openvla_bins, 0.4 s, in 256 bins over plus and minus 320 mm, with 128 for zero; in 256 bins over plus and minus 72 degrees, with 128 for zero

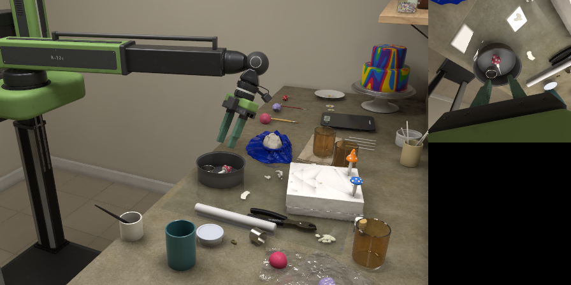R 38 -4 1291, -36 92 12, 58 33 -75, 43. Camera 638, 0 -92 -40

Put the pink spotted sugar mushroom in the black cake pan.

done
